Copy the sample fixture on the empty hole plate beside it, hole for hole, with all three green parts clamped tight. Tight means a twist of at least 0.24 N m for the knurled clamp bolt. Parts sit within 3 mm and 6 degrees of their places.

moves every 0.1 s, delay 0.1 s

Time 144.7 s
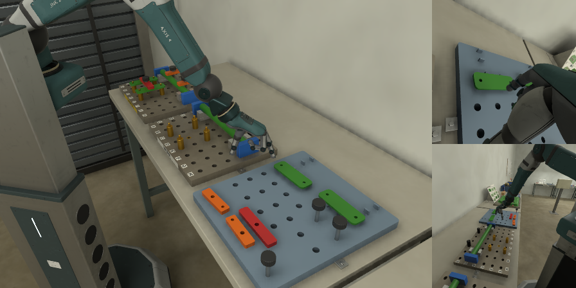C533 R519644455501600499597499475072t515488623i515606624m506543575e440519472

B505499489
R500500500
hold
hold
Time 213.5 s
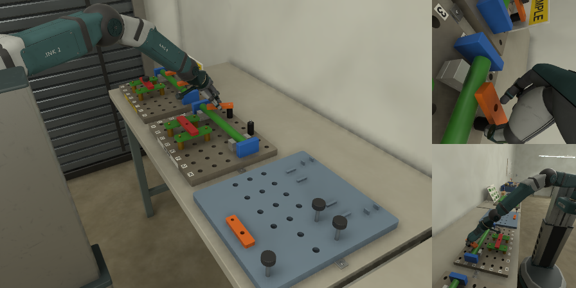C533 R495648549554584499498503600024t516519624i515575626m507543572e429550463

R497500498
R494499496
R495499494
R496500491
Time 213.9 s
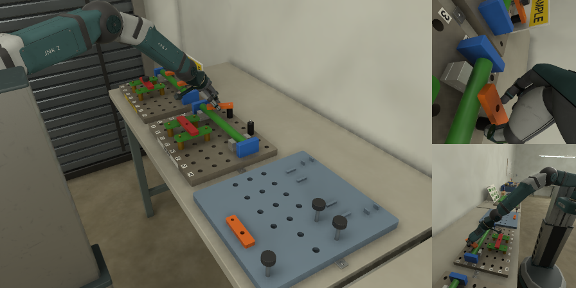C533 R493648548554584499498503600025t516519624i515575626m507544574e429547463

R498500490
R498500490i500499500
R498500490
R499499491500501500500i500498499
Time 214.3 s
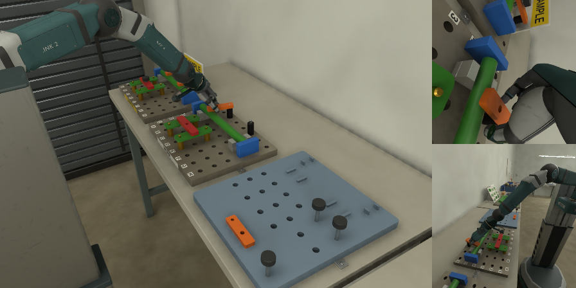C533 R492648544554584498498503600025t516519624i515575626m507544574e429544462

R499500492
R499501494
R500500497i500499500
hold
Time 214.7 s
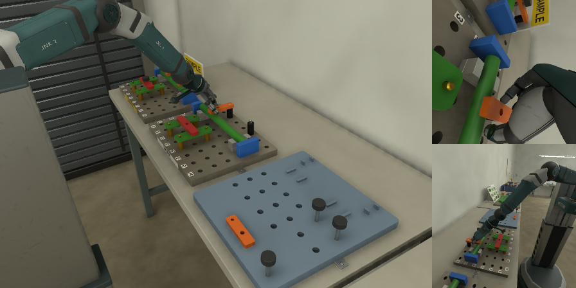C533 R492648542554584498499503600025t516519624i515574625m507544574e429541461

hold
hold
R500493500
R500487500
R500484500
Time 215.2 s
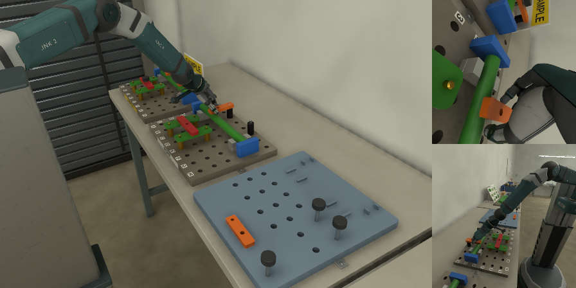C533 R492648542554584498499503600025t516519624i515574625m507544574e429540461

R500485500i500500501
R500490500i500501500
hold
hold
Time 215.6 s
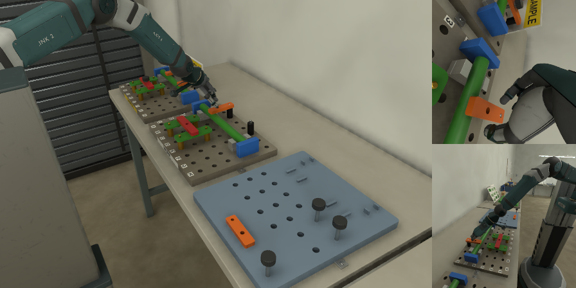C533 R492642542554584498499503600025t516519624i515574626m507544574e428536460

hold
hold
B495500501
B487500504
B478500507
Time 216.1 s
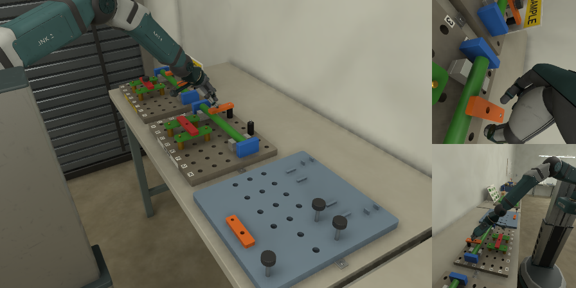C533 R492642541554584498499503600025t516519624i515575625m507544574e429536460

B469500511
B460499513
B452499516
B446499517
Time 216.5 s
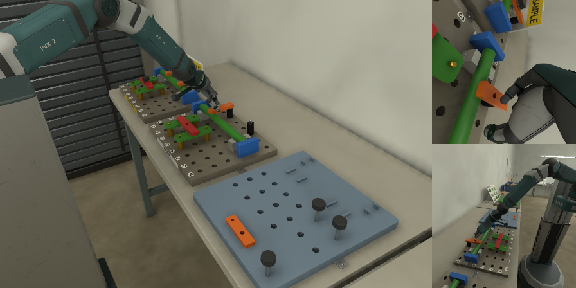C533 R493642532554584500495503600025t516519624i515575625m507544574e433536450

B440499518
B435499521
B431499522
B429498523
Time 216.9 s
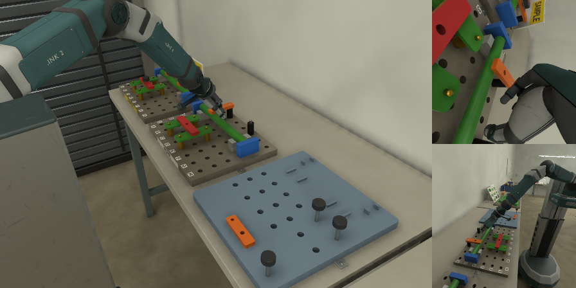C533 R499642516554584503490503599025t516519624i515575625m507544574e442536432

R500500500 B428498524
B427498523
B428499521
B432499521
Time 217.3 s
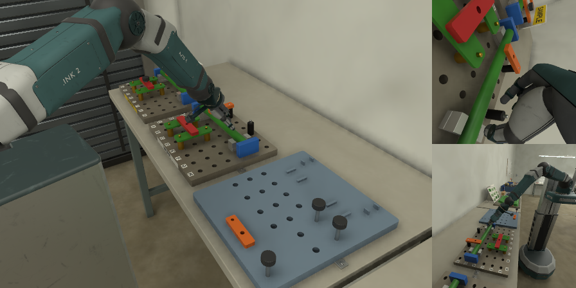C533 R505642498553584507483503598025t516519624i515575625m507544574e454536410

B436499521
B441499521
B446499518
R501500500 B453499515
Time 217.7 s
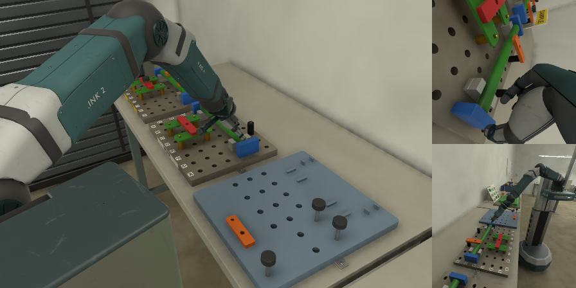C533 R511642482553584510477503597025t516519624i515575625m507544574e466536391

B461499512
B469499509
B478500506
B488500502
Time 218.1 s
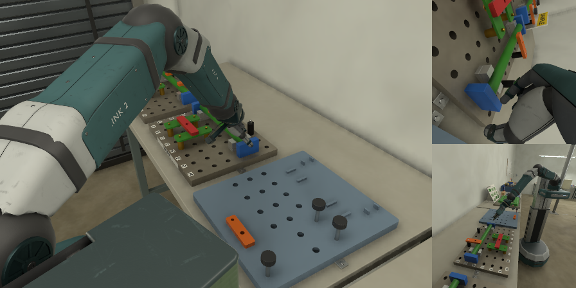C533 R517642472552584512474503596025t516519624i515575625m507544574e476536378

hold
hold
hold
hold
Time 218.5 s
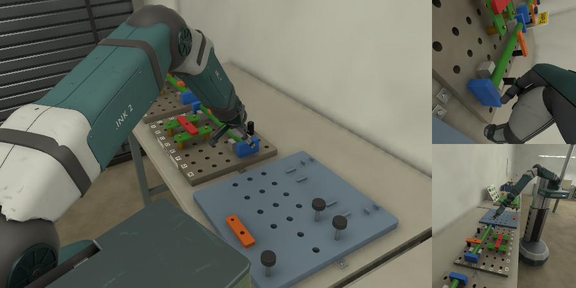C533 R517642472553584512474503596025t516519624i515575625m507544574e476536377

hold
hold
R499500494501503503500i500501500
R498501486502507506500t500504500i501497500m500500499
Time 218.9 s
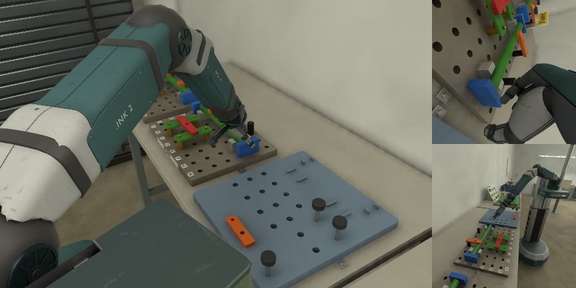C533 R517642472552584512474503596025t516519624i515575625m507544574e476536377

R498501479503510508500t499500500i500501500m499500500
R497502475503512510500t500504500i500496500
R497501474503513511500t500499500i499500500m500500501
R497502473503513511500
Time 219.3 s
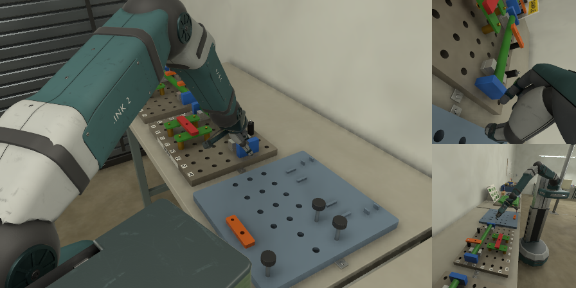C533 R515643461541591508491495599021t515522624i515573625m506543574e477529374

R497502472503514511500i500501500
R497502472503514511500
R497502473503514511500t500499500
R497503473503514511500
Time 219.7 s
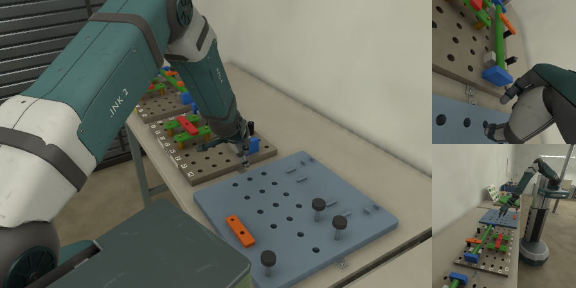C533 R513644451529596506509491599023t515520624i515574625m506543574e478524372

R497502473503514511500
R497502472503514511500
R498502473504514510500
R498503473504514510500
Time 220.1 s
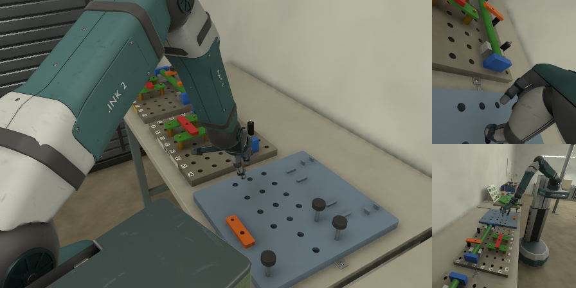C533 R511645438513599507534489594024t515520624i515574625m506544574e480518368

R497502473504514510500
R497503472503514510500
R497503473503514510500
R497502473504514510500
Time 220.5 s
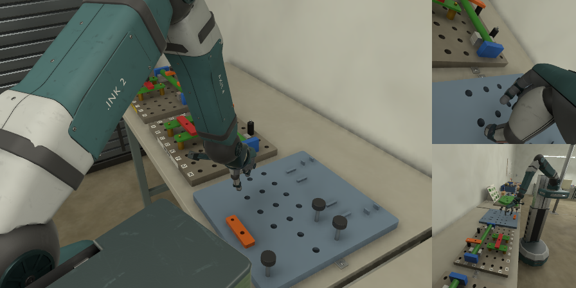C533 R510646428501599511551490585024t515520624i515574625m506544574e481516366

R497503473504514510500
R497503473504514510500
R497503473504514510500
R497503473504515509500
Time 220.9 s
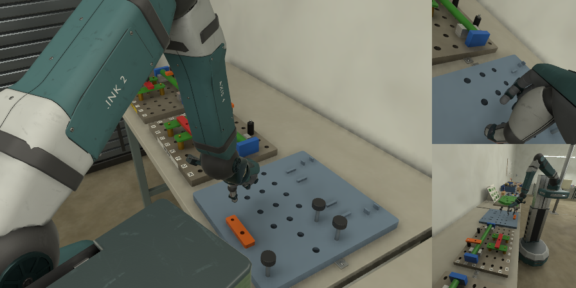C533 R508647417490598518569494572024t515520624i515574625m506544574e483514363

R497503473504515509500
R497503473504514509500
R497503474504514508500
R497502477504513508500
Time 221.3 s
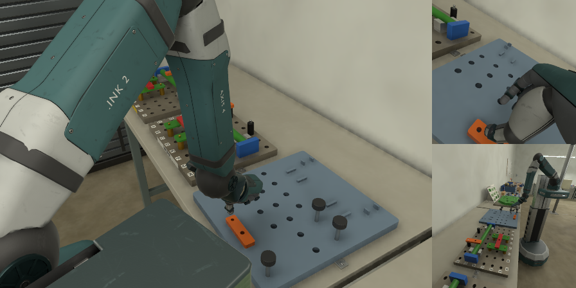C533 R506648407482595527583500556024t515520624i515574625m506544574e485512361

R497502482503510506500
R498502487502507504500
R500501492501504502500
hold
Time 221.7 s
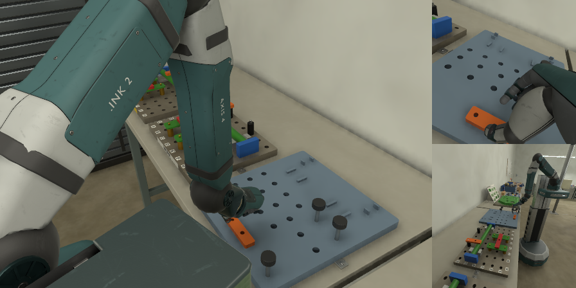C533 R505648400478592533589505544024t515520624i515574625m506544574e487512359

R500500500
R500500500500500500500
R500502500
R500509500
R500518500
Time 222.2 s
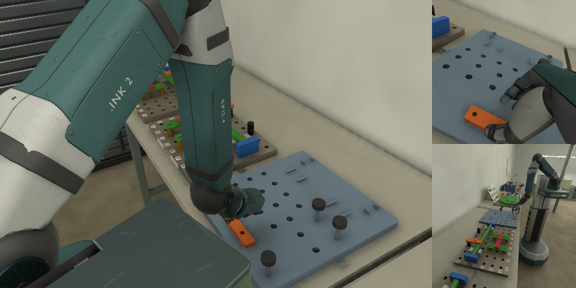C533 R505649399478592534590505544024t515520624i515574625m506544574e488513359

R500523501
R500523500
R500519500
R500514499
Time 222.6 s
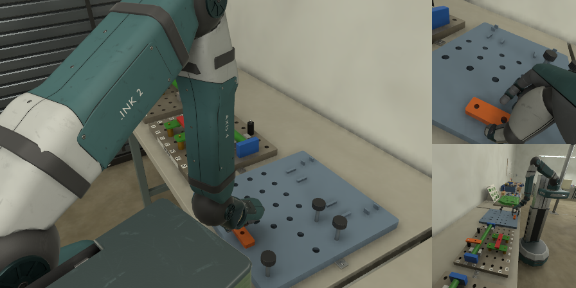C533 R505657400478592534590505544024t515520624i515574625m506544574e490521363

R500507500
hold
R499502499
hold
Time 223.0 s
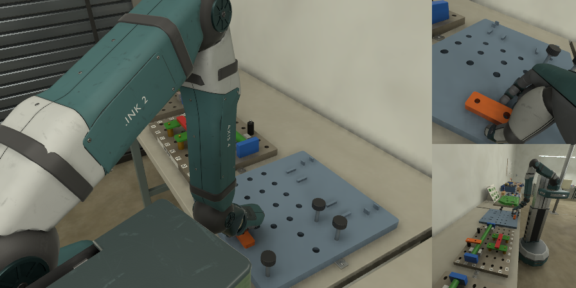C533 R505660400479591534590505544023t515520624i516573625m506544574e491524364

Rt500505500i499497500
R499502500
Ri499497500
R499502499t500504500i500496500
hold
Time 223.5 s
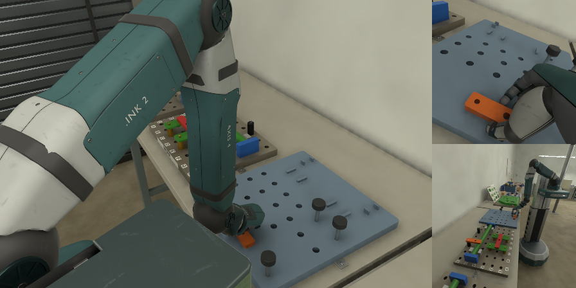C533 R506660400479591534590504544018t515525624i515572625m506544574e491524364

Rt500503500i500496500
Rt500503500i500496500
Rt500499500i500496500
Ri500496500
Rt500504499i500496499m500500499
Rt501513497i501489497m500500497
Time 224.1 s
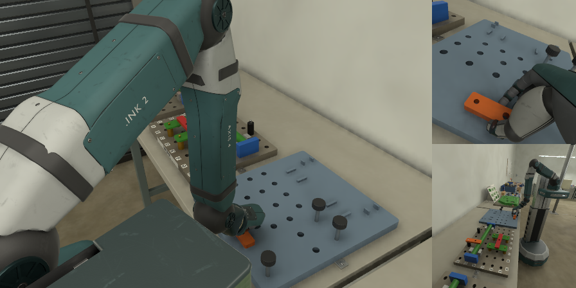C533 R506660400479591534590504544015t515526624i516568626m506544574e491524364

Rt501519495i502483495
Rm500500497
Ri502483495m500500497
R499501500i502484495m500500497
R499500500m500500497
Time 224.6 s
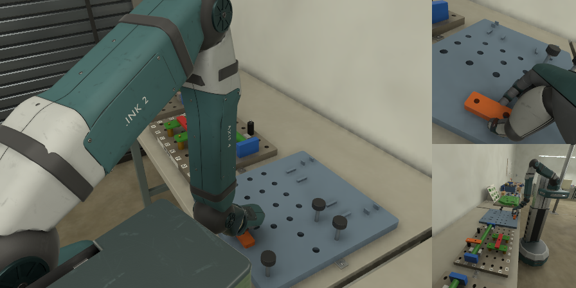C533 R506660400479592534590505544011t515529624i516567625m506544570e491524364

Rm500500497
R499499500t501514496i501486496m500500497
R499498500t501508498i501492498m500500497
R499497500t501506499i501494499m500500497
